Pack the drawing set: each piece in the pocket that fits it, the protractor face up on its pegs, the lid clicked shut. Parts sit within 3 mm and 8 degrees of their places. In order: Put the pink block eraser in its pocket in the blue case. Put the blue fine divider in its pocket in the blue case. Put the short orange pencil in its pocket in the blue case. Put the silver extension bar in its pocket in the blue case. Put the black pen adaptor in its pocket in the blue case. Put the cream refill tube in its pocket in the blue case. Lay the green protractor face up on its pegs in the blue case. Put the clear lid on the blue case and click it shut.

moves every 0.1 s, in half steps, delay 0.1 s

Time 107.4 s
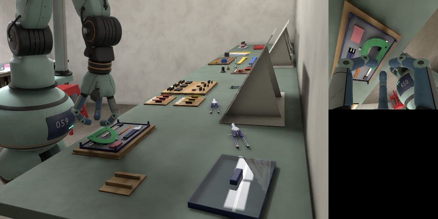C517 R449563441477597511412474539027t500478633i519511632m481510632e430433473

hold
R502500499500500500500
hold
R500502500
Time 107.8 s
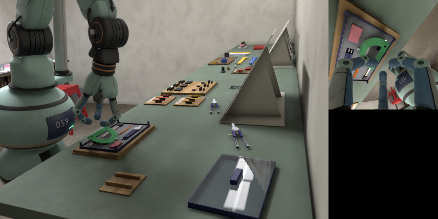C517 R449563441472595513413469539027t500478633i519511632m481510632e431434472

R500516500
R500528500
R502530499
R502524499
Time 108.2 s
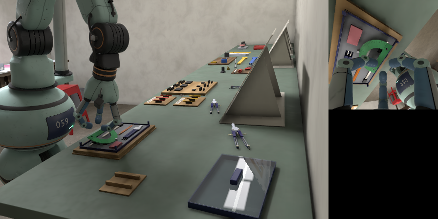C517 R449567441472595514413469539027t500478633i519511632m481510632e433436470

R500518500
R498510501
hold
hold
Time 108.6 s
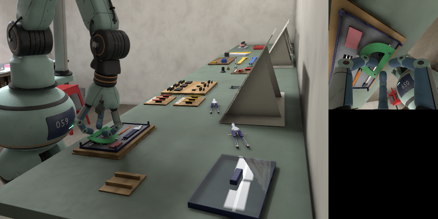C517 R449570441472595513413469539027t500478633i519511632m481510632e434438469

hold
Rt500506500i496497500m504498500
hold
Rt500506500i496497500m504498500
Rt500504500i496498500m504498500
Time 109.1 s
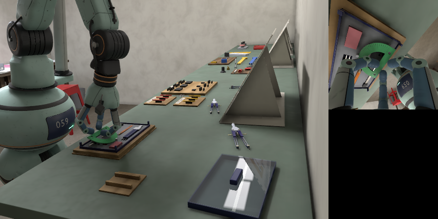C517 R449570441472595513413469539019t500483633i516509633m484509633e434438469

Rt500499500i495497500m500500499
Rt500499499m499500499
Ri495496499
Ri495496499
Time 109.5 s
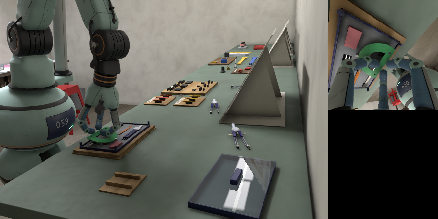C517 R449570441472595513413469539017t500483633i512508634m485509632e434438469

Ri495496499m500500501
Ri495496499m500500501
Ri495495498
R502502499i494495498
Rt500501499i498497497m502499499
Rt500503498i495495495m505497497
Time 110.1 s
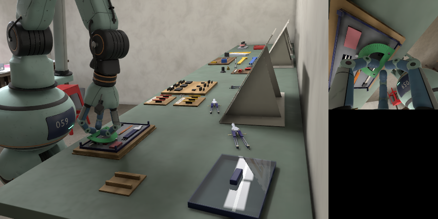C517 R449570441472595513413469539015t500482633i508507634m484509633e434438469

Rt500506497i493493493m507496495
Rm506497496
Rm504497498
hold
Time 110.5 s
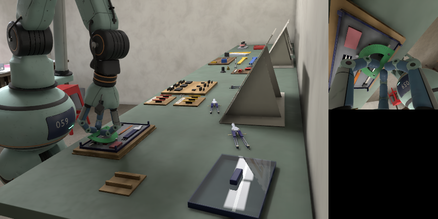C517 R449570441472595513413469539010t500483632i506508632m490507629e434438469

hold
R500498500
R500496500499500498500
R502496499497500490500
R502498499493500485500
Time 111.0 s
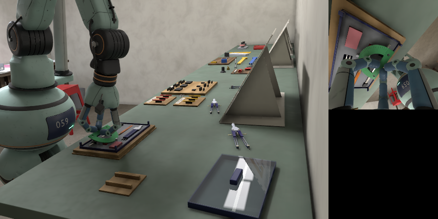C517 R449570441473595513413470539008t500483633i505508632m491505629e434438469

R504500499491498478500t500506497i495492496m502499499
R508500498488498470500
R510498497487500466500
R511500496485500467500t500502499i495491495
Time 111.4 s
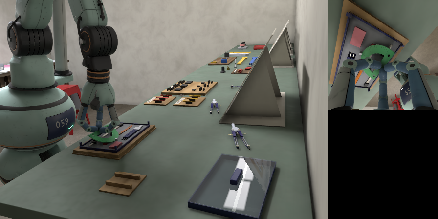C517 R449570441488599507409486540005t500488630i504509632m491505629e429433471

R502500499501500502500t500501500i495490495
Rt500501500
R503504497i496491496m503501500
Rt500501500m503501500
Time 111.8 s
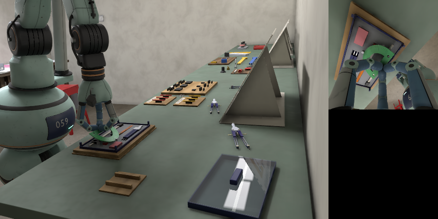C517 R450569441494600505409492540003t500490630i503508631m491503629e427432473

Ri496491496
Rt500501500i495491496
Ri494493495m503501499
R503494497t500498501i498495497m501502500
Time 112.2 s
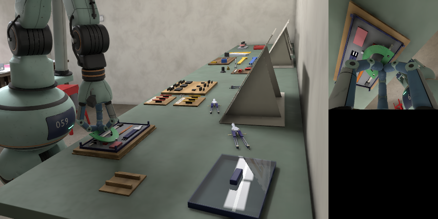C517 R450569441494600505409492540002t500491630i502508632m491503629e428432472

R503488497499500498500t500493502i507500499m495505502
R502490499496500493500t500489502i514505500m491508503
R501496502490500489500t500490502i515505501m491508503
Ri513503501m492506502
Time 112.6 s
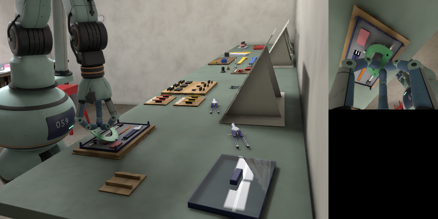C517 R450567441497600502409497541015t500483632i510509632m486507631e426430474

R498500501497500497500i506500501m497502501
hold
hold
R500486500
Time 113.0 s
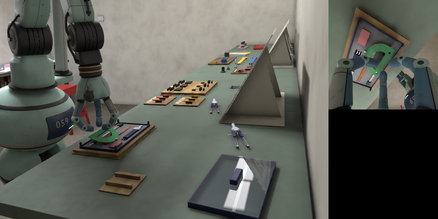C517 R450567441500600500409500541027t500479633i519511633m481511633e425429475

R500472500503500501500
R500476500504498507500
R501490502509498516500
R501500504514498529500
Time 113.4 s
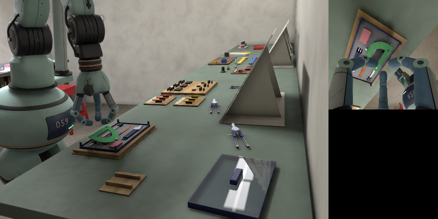C517 R450563441496600502408496540027t500479633i519511633m481511633e423427477

R501502504515498535500
R499500504514500529500
R499500504511500520500
R501500502506500511500
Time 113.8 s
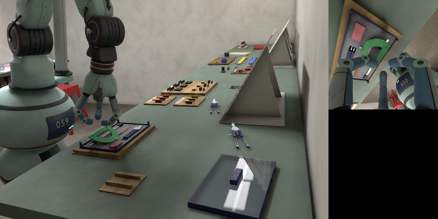C517 R449563442475596512412473538027t500479633i519510633m481511633e430433473

hold
hold
hold
R498516501
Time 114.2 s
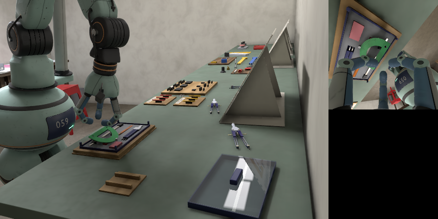C517 R449563442472595514412469537027t500479633i519510633m481511633e431434472

R498530501
R500530500
R502524499
R500516500
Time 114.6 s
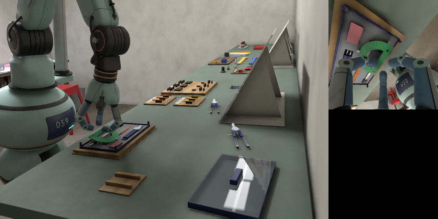C517 R449568442472595514413469537027t500479633i519510633m481511633e433437470

R498508501
R500502500
hold
R500500500
hold
Rt500506500i495498500m504497500
hold
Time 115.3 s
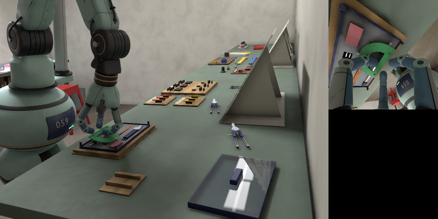C517 R449570442472595514412469537027t500479633i519510633m481511633e434438469

Ri495498500m504497500
Rt500504500i495497500m505498500
Rt500499500m500500499
Rt500499499i495496499
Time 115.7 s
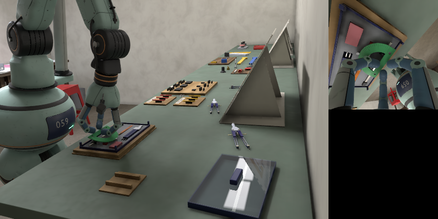C517 R449570442472595514412469537018t500483633i514509633m485509633e434438469

Ri495496499
Rt500502499i498498498m502499499
Rt500505498i497497497m505497498
Rt500507497i495495495m508495496
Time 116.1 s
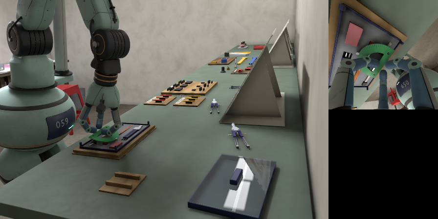C517 R449570442472595514412469537016t500482633i510508634m485509632e434438469

Rm506496497
Rm504497498
R500496500i497493496
R500492500499500496500
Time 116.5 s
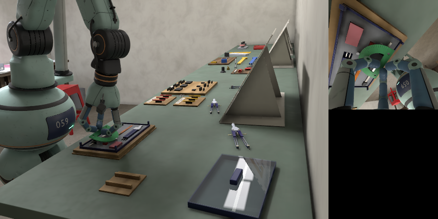C517 R449570442472595514412469537009t500484633i508509632m492505629e434438469

R501494497494500489500
R503498497492500482500t500506496i498493497
R503500497488500470500
R507498496484502463500i499493498
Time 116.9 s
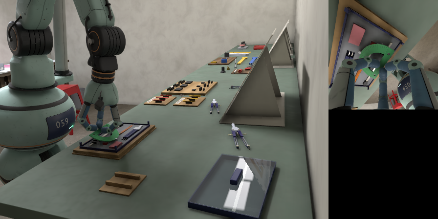C517 R450569442480597510410477538008t500484634i508508631m493504629e432435471

R506498494483502461500i498494498
R508500493484500463500t500502500i497494498m501500500
R502500499501500502500i497493498m502499500
hold
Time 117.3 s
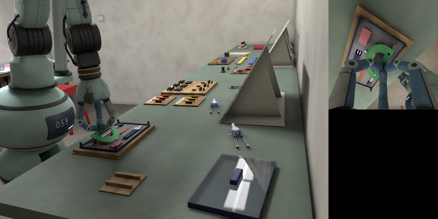C517 R451568441506600499409506540004t500490630i506510630m493504629e424429474

Rt500501500i497494498
Rt500502500m503500500
Ri497493498
Rm503499499
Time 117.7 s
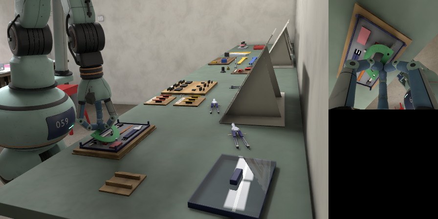C517 R450568441499600502408499540001t500491630i505508630m493503629e426430474

Ri496495497
R504498499t500497500i501497499m499502500
R504494499t500491501i508502501m493505502
R504496499497500499500t500488502i513504502m489508503
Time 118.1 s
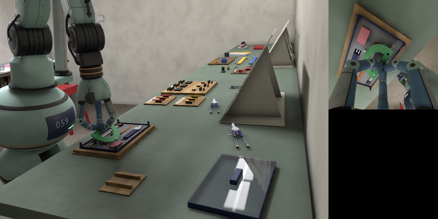C517 R450568441499600502408499540001t500491631i505508631m493503630e426430474

R502500499496500499500i513504502m489507503
Ri508502501
hold
hold
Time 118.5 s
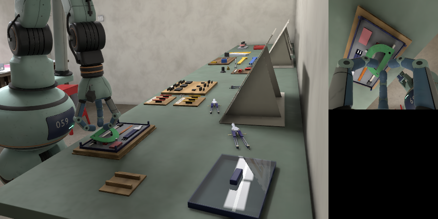C517 R451568441500600500408500540025t500479633i518511633m482510633e425429475

hold
R501486502
R501472502
R499478503504498507500
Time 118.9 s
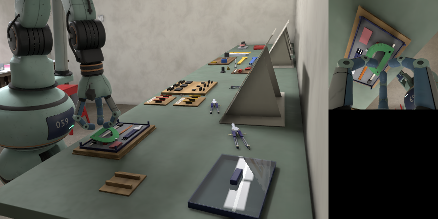C517 R451566441500600500408500540027t500479633i518510632m481511633e425429476

R499490503510496518500
R499498503514494529500
R499500503517492534500
R497500503515494529500
